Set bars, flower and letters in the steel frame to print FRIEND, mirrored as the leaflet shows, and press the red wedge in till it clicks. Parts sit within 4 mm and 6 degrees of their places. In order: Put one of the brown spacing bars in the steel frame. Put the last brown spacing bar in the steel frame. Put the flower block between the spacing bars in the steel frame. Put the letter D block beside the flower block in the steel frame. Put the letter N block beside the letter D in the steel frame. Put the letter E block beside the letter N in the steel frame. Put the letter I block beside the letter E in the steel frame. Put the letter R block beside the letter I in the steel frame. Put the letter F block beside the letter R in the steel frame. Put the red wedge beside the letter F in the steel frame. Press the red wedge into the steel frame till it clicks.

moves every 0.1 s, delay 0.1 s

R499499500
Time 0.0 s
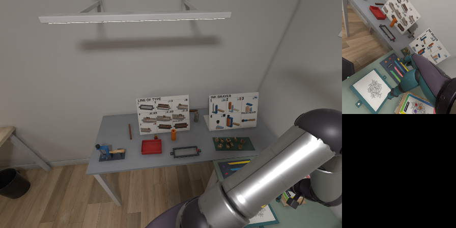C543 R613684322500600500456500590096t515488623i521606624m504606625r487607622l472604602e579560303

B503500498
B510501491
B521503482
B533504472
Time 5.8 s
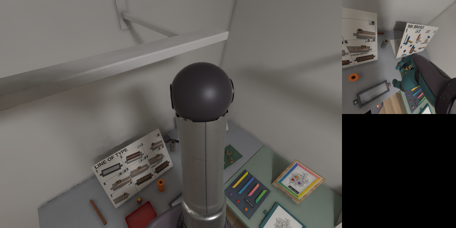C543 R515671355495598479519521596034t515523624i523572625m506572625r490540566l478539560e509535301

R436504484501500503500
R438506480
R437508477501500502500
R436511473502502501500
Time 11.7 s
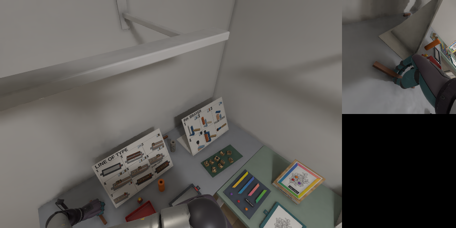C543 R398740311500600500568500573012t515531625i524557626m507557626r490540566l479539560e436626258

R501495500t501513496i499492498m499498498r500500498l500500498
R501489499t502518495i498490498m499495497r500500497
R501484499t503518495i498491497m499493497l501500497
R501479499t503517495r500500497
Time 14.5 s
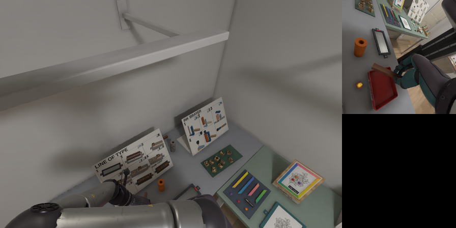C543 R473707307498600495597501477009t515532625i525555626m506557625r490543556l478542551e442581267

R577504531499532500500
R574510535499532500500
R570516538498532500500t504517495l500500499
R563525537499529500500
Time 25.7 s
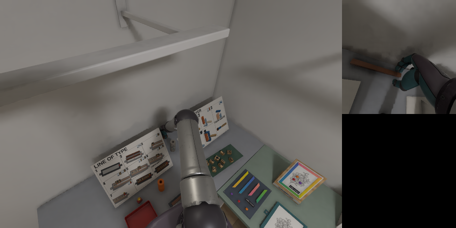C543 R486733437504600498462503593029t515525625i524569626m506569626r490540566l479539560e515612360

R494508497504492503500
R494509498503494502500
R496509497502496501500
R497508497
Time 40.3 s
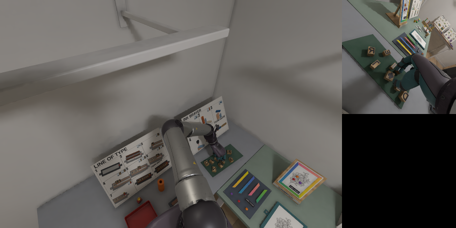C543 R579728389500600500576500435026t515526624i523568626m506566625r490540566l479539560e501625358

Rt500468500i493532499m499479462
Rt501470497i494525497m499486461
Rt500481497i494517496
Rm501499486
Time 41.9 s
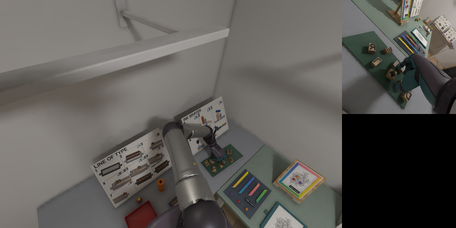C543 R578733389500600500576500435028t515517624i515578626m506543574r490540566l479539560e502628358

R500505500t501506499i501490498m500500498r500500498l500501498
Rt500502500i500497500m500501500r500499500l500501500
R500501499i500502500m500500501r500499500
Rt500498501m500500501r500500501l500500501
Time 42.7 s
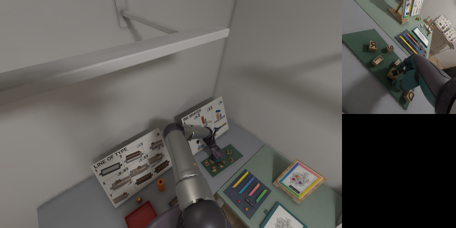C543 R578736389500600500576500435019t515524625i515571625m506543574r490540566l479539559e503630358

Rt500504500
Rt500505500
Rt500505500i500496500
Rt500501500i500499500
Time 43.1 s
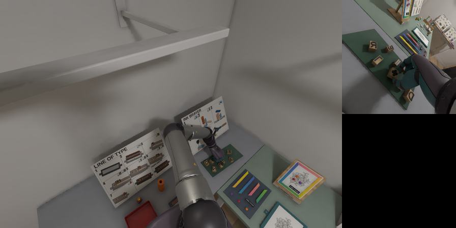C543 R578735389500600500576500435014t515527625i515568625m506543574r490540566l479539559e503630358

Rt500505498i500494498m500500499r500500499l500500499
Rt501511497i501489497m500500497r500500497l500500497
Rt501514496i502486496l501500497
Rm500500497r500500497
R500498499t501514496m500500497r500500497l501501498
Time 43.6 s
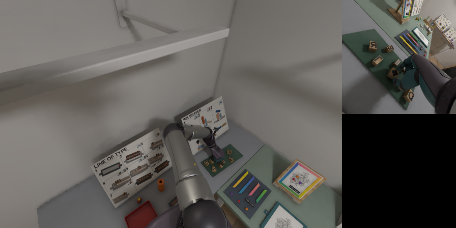C543 R578735389500600500576500435012t515528624i515567625m506544572r490540564l479539557e503630358

R500494499m500500497l500500498
R500489499m500500497r500500497l500500498
R500484499m500500497r500500497l500500498
R500480499
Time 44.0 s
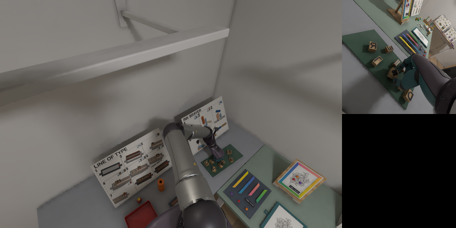C543 R578734389500600500576500435011t515529624i516567625m507544568r490540561l479540555e502629358

R501477499m500500497r500501497l500501498e493487500
R501480499
hold
Rm500501498r500501499l500501499
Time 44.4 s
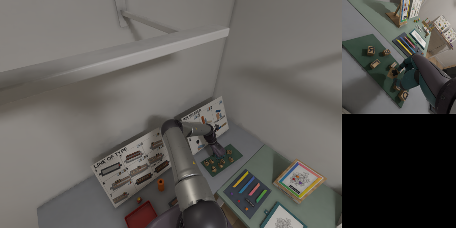C543 R578727389500600500576500435011t515529624i516567625m507544565r490541557l479541552e500624358

hold
R500499499
Rr499501499
R497494497
R493485493500501499500
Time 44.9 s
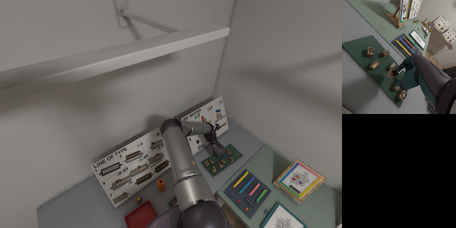C543 R578726389500600500576500435012t515529624i516567625m507545563r490542556l478542551e500623358

R484478483499502499500
R473477471498503498500
R459481459497503497500
R449486451497504496500
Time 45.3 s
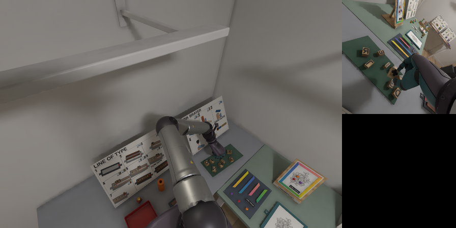C543 R572719383501600499575498433012t515529624i516567625m507545563r490542556l478542551e489616355

R443491445496504496500
R441495443496505496500
R441498441496505497500
R440499442496504497500e447491459
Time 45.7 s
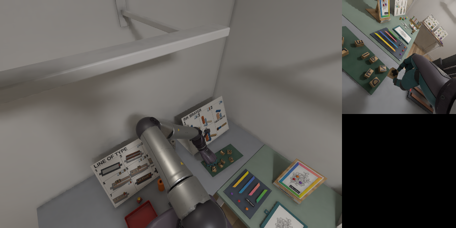C543 R556716367505600495572493431012t515529624i516567625m507545563r490542556l478542551e475612347

R440499441496504497500e450492456
R440500441496504497500e453492453
R441501440496505497500
R442503440496505497500
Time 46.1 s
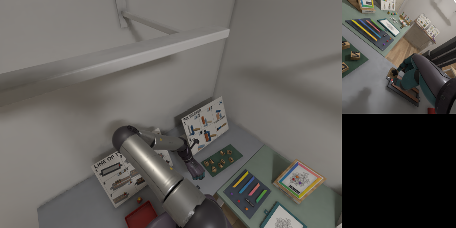C543 R536717347509599491568487428012t515529624i516567625m507545563r490542556l478542551e457609333

R444505442496505497500
R446510445496505497500
R453515452496504498500
R463522462496503498500
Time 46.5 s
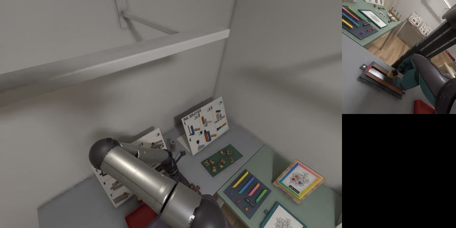C543 R514719325513598486562481424012t515529624i516567625m507545563r490542556l478542551e444607313

R476524475497502499500
R487523487498502500500
R495517495
hold
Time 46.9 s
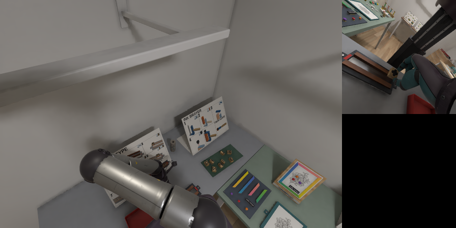C543 R506726317515597483560478424012t515529624i516567625m507545563r490542556l478542551e442611310

R501504499
hold
R501500499
hold
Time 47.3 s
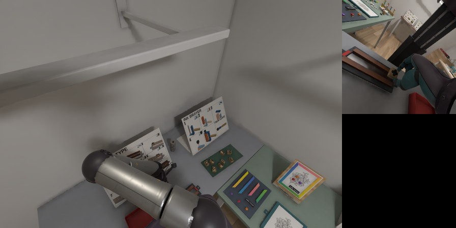C543 R505729316514597482560478423012t515529624i516567625m507545563r490542556l478542551e442613311

hold
hold
Rt502513497r500501500
hold
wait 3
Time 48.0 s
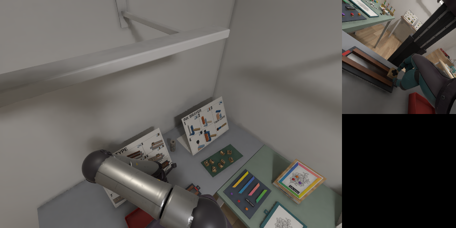C543 R505729316514597482560478423012t516529624i516567625m507545563r490543556l478542551e442613311

R502500500
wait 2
R501504500501498498500
R500509499501497497500
R500511498501497497500
R500510498
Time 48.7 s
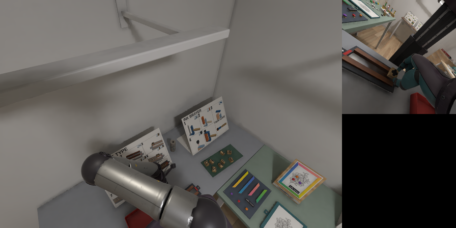C543 R505730316516597483561477424012t516529624i516567625m507545563r490543556l478542551e441614310

R499506499
R499503499
R499500500
R499500500501500501500
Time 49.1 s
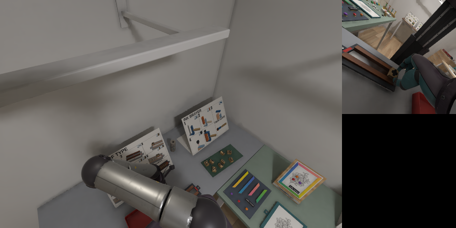C543 R505733316517597484562476425012t516529624i516567625m507545563r490543556l478542551e441617309

R500500499505500504500
R502501497509500507500e499488496
R504503494513500510500e501482500
R505505494514499511500e503481504
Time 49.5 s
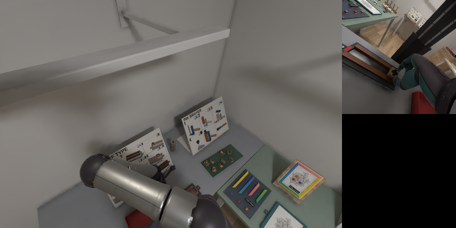C543 R505733316513599490562484423012t516529624i516567625m507545563r490543556l478542551e441614308

R505504495511499508500e504486506
R504503498t501510497i501490497e502494503
R502501499t500503499i500497499
Rt500499500i500501500
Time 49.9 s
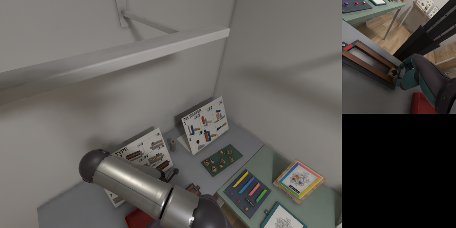C543 R505734315504600502564499423012t516529624i516566625m507545563r490543556l478542551e442609309

Rt500497500i500503500
Rt500495500i500505500
hold
Rt500496500i500502500
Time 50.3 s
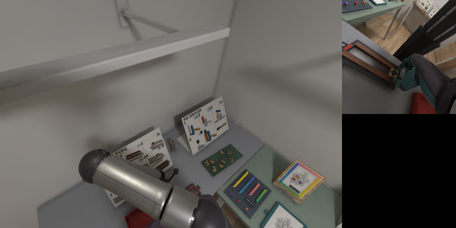C543 R505734315504600502564499423017t516526624i515571625m507545563r490543556l478542551e442609309

Ri500499500
R501499500t500497500
R501498500
R501496500t500498501
Rt500498500m500499504r500499502l500499501
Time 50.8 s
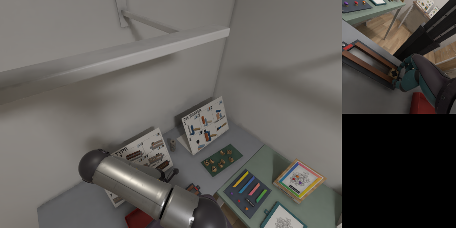C543 R505734315504600502564499423020t516522624i515571625m507545563r490543556l478542551e442609309

Ri500501500m500499507r501497504l501497503
Rm500498507r500498506l501498505
Rm500500506r500499504l500499503
Rt499500500m500500505r500500502l500500502
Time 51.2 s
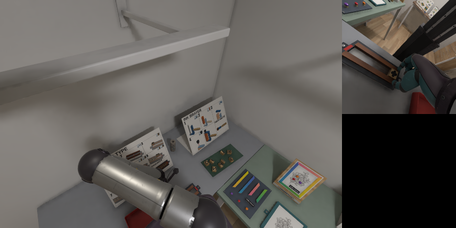C543 R505733315504600502564499423021t516521624i515571625m507543569r490540560l479539554e442608309

R501498499r500500502l500500502
R501491499i500501500
R501483500r500500502
R503476502500497501500r500500502l500500502
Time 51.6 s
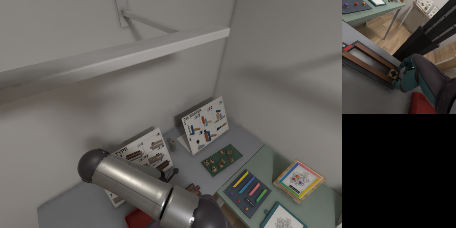C543 R505732315504600502564499423022t515521624i515572625m507543574r490540563l478539557e442608309

R505474505500492501500t500498500i499503500r500500502
R510475509500485501500r500500502
R513479514500479500500
R518483519500471500500
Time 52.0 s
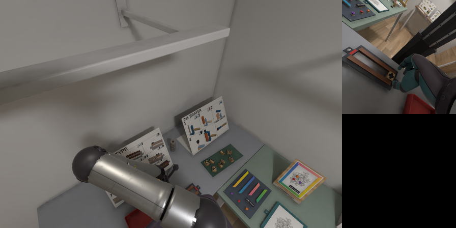C543 R506724317503600502570499428024t515520624i515574625m507543574r490540565l478539559e442600306

R522486524500465500500
R526488530500460500500
R530491533500457500500
R532494537500455500500
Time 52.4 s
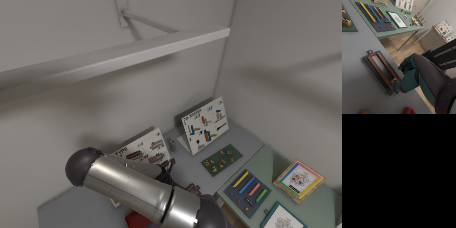C543 R514718326501600502594500465025t515519624i515575625m507543574r490540566l478539559e441597303

R534496538500454500500
R535497540500454500500
R536499540500454500500
R536500541500454500500
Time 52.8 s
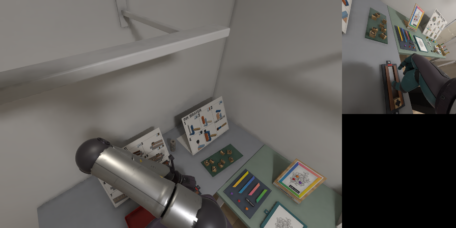C543 R524717337500600502599500511025t515519624i515575625m507543574r490540566l478539559e446596313

R536501541500454500500
R536501541501454500500e550514559
R536501541501454500500e551520554
R536501539501454500500e552524548
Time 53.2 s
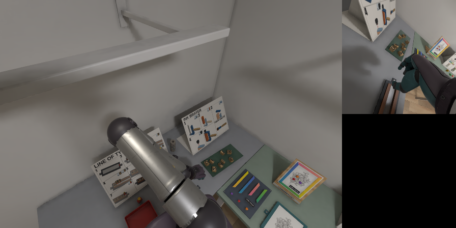C543 R537717353500600501575500566025t515519624i515575625m507543574r490540566l478539559e466598339

R535501539500454500500e555525543
R535503537500454500500e554528537
R534503537500454501500e553530532
R533505534500455501500e551535526
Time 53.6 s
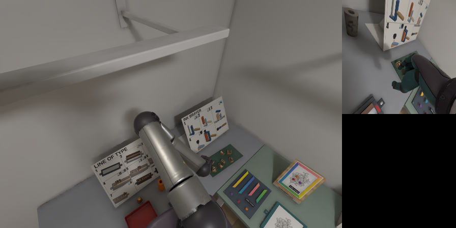C543 R546718365500600500536500593025t515519624i515575625m507543574r490540566l478539559e479605349

R530507532500457500500
R526510526500461500500
R521511521500467500500
R516514515500474500500
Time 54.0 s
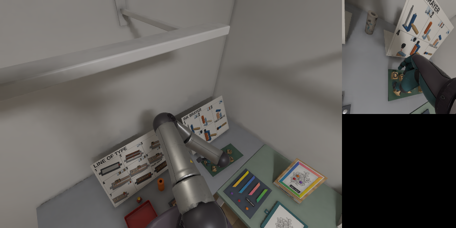C543 R556719377500600499486501599025t515519624i515575625m507543574r490540566l478539559e494614357

R511516511501481500500
R506517507501488500500
R503515503
R501511500
